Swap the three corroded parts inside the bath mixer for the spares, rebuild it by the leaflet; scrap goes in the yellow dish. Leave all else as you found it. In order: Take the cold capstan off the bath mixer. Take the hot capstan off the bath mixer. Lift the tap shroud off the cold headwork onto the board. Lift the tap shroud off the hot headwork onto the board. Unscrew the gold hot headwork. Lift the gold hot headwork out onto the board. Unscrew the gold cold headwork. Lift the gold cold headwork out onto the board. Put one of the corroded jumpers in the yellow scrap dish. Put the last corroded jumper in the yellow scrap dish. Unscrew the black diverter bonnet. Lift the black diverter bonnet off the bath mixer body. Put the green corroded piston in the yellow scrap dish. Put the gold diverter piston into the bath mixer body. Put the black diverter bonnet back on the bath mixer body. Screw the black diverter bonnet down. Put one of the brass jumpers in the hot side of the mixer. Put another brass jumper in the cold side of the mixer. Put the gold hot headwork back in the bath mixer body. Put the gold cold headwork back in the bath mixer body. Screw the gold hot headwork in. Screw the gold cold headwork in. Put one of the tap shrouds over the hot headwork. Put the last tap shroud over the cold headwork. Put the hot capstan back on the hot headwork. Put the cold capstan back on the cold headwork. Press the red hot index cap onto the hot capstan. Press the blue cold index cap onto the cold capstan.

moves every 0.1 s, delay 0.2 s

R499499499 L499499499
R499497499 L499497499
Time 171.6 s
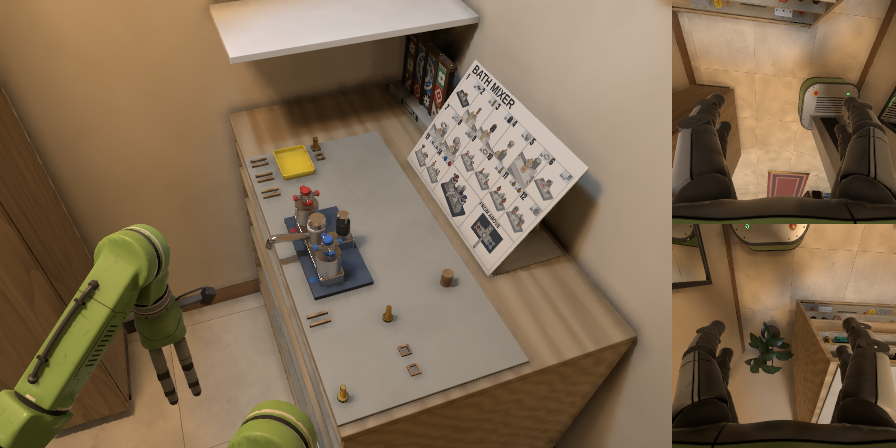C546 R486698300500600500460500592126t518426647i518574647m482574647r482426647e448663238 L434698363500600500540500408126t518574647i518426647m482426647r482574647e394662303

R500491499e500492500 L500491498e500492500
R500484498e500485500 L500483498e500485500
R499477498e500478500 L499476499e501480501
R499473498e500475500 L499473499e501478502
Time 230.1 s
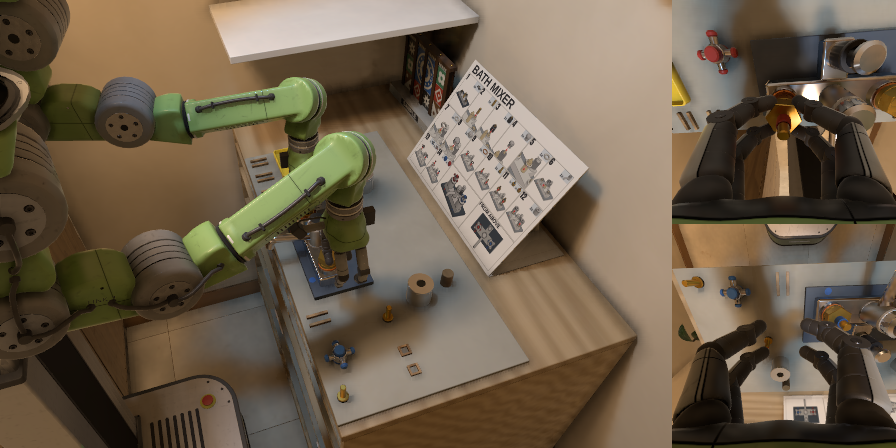C546 R505686401500600500468500595037t518473647i518526647m482526647r482473647e440644363 L485696458500600500522500402015t519515644i518485644m482484645r482514644e409633446

R496500508500513500500 L497485508500532500500
R493500515500525500500 L495496511500543500500
R491501522500535500500 L494505513500551500500
R489501528500544500500 L494510514500555500500
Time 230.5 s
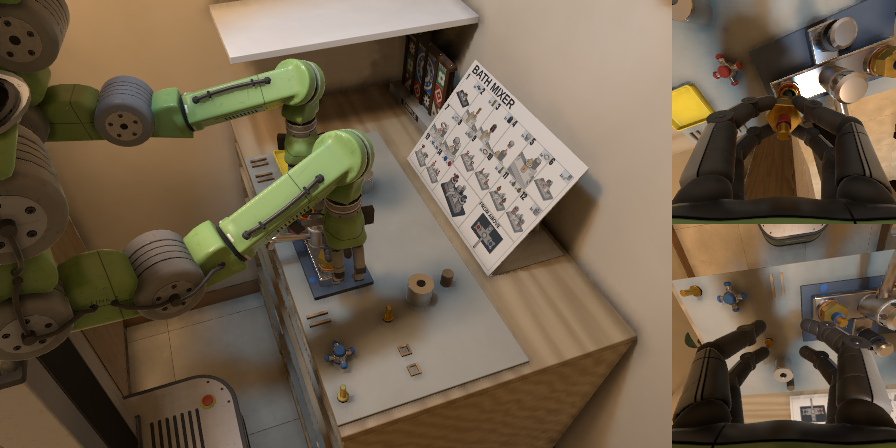C546 R503687405500600500487500599037t518473647i518526647m482526647r482473647e441645365 L484690461500600500478500402015t519515644i518485644m482484645r482514644e408634446

R488501531500550500500 L494511514500555500500
R489503529500549500500 L494512514501555500500
R490504525501543499500e502502511 L494512513501555500500
R493505517501532499500 L494512513500555500500
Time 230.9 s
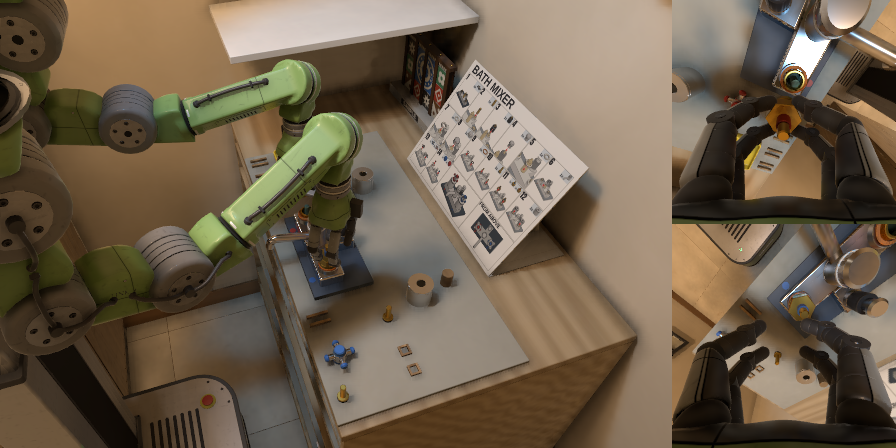C546 R499688417500600499552501585037t518473647i518526647m482527647r482473647e443649371 L482695468500600500415500448015t519515644i518485644m482484645r482514644e407640448

R495505510501521500500 L494512513500555500500
R498504504501511500500 L494512513500556500500
R499502500501504500500 L495512513501555500500
L495514513501554500500
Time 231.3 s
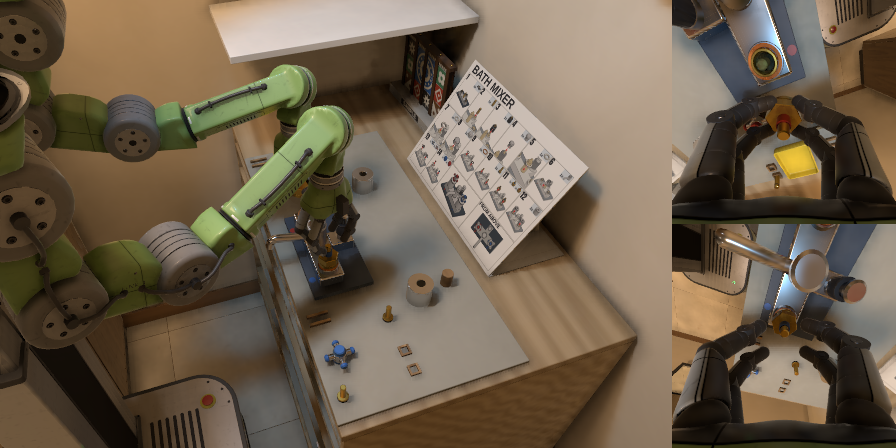C546 R497690423500600500578500562037t518473647i518526647m482527647r482473647e443650373 L480701474500600500404500527015t519515644i518485644m482484645r482514644e407646449

R499500498500500500500 L495515512500552500500
L495518510500545500500
L496521508500535499500
L497521504501522500500
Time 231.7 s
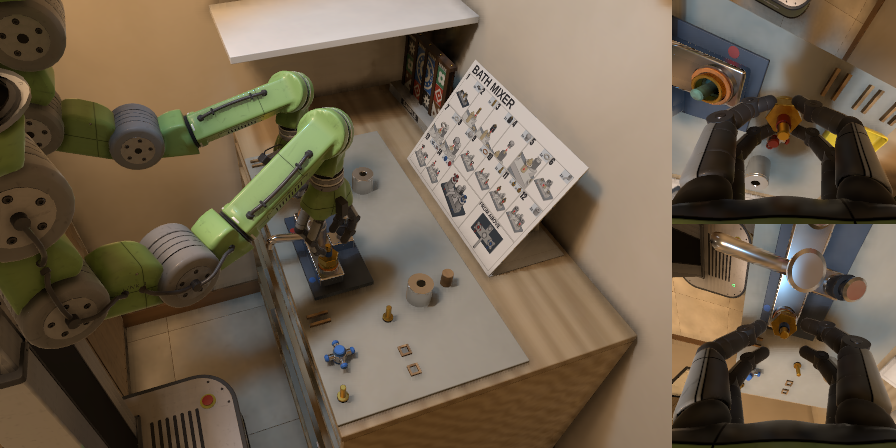C546 R497690423500600500579500561037t518473647i518526647m482527647r482473647e442650373 L478708479500600500447500585015t519515644i518485644m482484645r482514644e406651451

L498517502501512500500t499476487i501535480m501536479r501466479
L499510500t500491497i500513495m500514495r500487495
L499504499t500501500i500500501m500500501r500500501
L499501499t500501500i500499500m500499500r500501500
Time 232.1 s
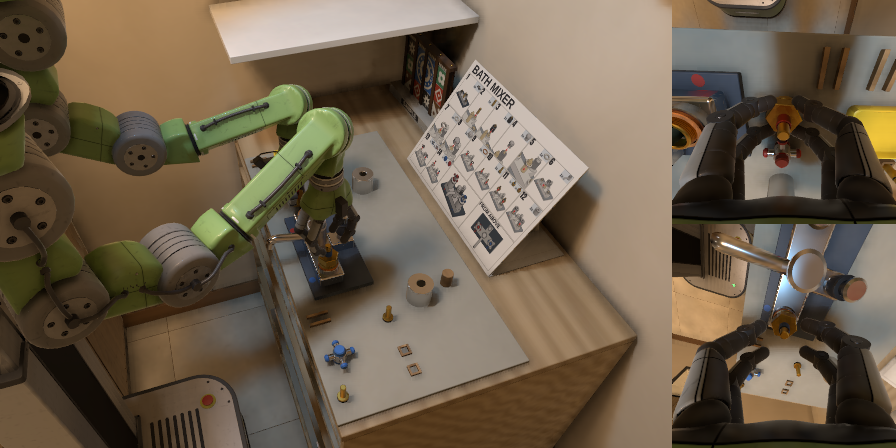C546 R497690423500600500579500561037t518473647i518526647m482527647r482473647e442650373 L477716481500600500467500595016t520516645i518484645m482484645r482515645e406655451

Lt500501499i500499499m500499499r500501499
Lt500501499i500498499m500498499r500501499
Lt499505500i500495500m500495500r500506500
Lt499508501i500493501m500493501r500508501
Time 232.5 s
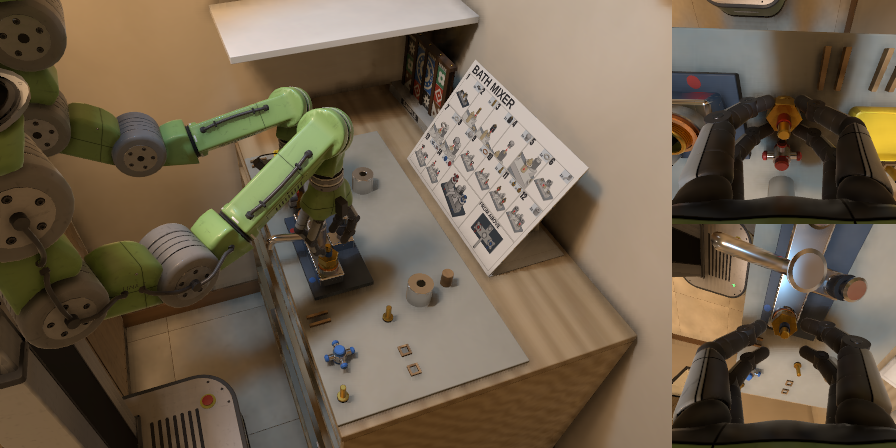C546 R497690423500600500579500562037t518473647i518526647m482527647r482473647e442650373 L477717481500600500467500594021t520519645i518481645m482481645r482518645e406655451

Li500493501r500508501
R500499499 Lt499503501i500496501r500504501
R500498499 Lt500501501i500498501r500502501
Lt500500501
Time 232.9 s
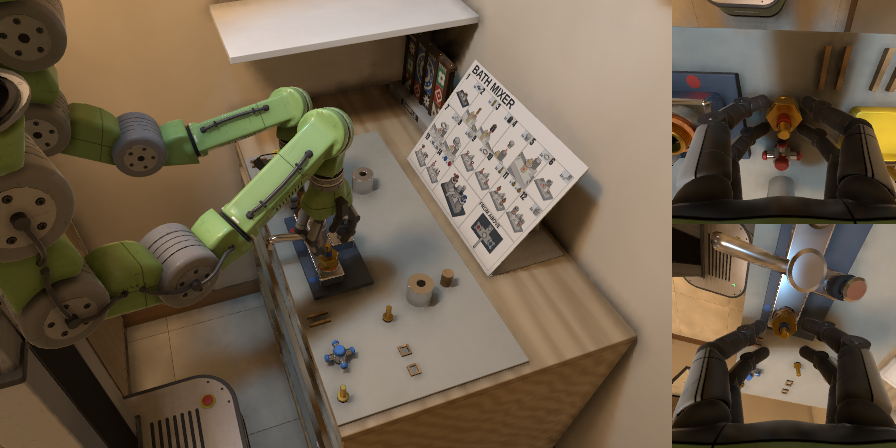C546 R497690423500600500579500561037t518473647i518526647m482527647r482473647e443650373 L477717481500600500467500594035t519526646i518474646m482475646r482526646e406655451

hold
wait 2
R499500499500510500500 L499494499e501492500
R499503499500519500500e501499500 L499488499e501491500
R499510499500521500500 L499479499
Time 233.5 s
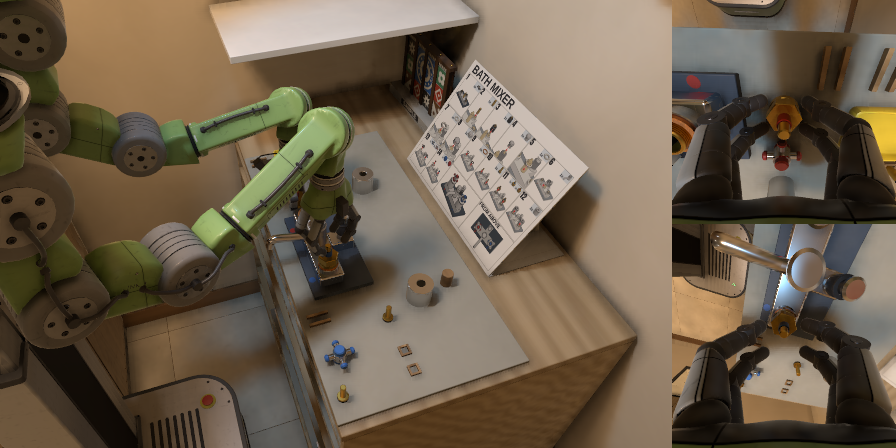C546 R497690423500600500580500560037t518473647i518526647m482527647r482473647e443650373 L477716481500600500467500594036t519526647i518474647m482474646r482526647e406654451

R498518498500518500500 L499472499
R499522499500511499500 L502464499
R499523499t500503500i500497500m500497500r500503500 L504461499t500497500i500503500m500502500r500497500
R499517499t500509500i500491500m500491500r500509500 L507466499t500495500i500505500m500504500r500495500
